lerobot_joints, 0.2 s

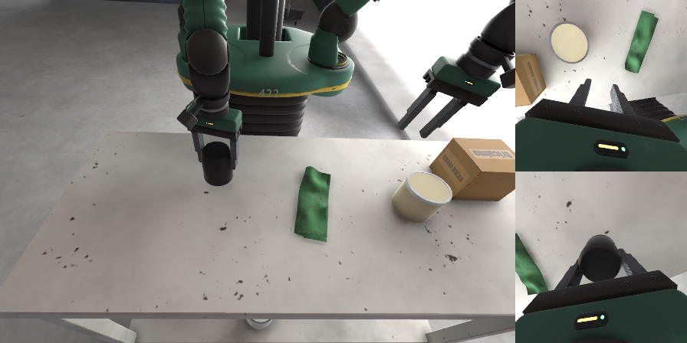R joints -21 21 -11 125 6 35 21, 404 -134 97, 0 -1 -100, -27 -96 1, 74. L joints 81 32 70 109 -22 67 -19, 397 326 203, -6 -20 -98, -27 -94 21, 45. Torso joints 738. Base. Camera 834 -67 531, -67 5 -74, 3 100 4
{"right_j1.pos": -20.9, "right_j2.pos": 21.4, "right_j3.pos": -11.5, "right_j4.pos": 124.5, "right_j5.pos": 6.4, "right_j6.pos": 34.9, "right_j7.pos": 20.7, "right_grip.pos": 67, "left_j1.pos": 81.3, "left_j2.pos": 32.4, "left_j3.pos": 69.7, "left_j4.pos": 109.0, "left_j5.pos": -21.8, "left_j6.pos": 66.6, "left_j7.pos": -19.4, "left_grip.pos": 40, "t1.pos": 737.8, "forward.pos": 0.0, "left.pos": 0.0, "turn_left.pos": 0.0}

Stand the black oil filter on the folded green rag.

{"right_j1.pos": -26.4, "right_j2.pos": 23.9, "right_j3.pos": -10.2, "right_j4.pos": 119.6, "right_j5.pos": 6.5, "right_j6.pos": 36.9, "right_j7.pos": 27.6, "right_grip.pos": 58, "left_j1.pos": 81.4, "left_j2.pos": 32.4, "left_j3.pos": 69.7, "left_j4.pos": 109.0, "left_j5.pos": -21.7, "left_j6.pos": 66.6, "left_j7.pos": -19.4, "left_grip.pos": 41, "t1.pos": 737.9, "forward.pos": 0.0, "left.pos": 0.0, "turn_left.pos": 0.0}
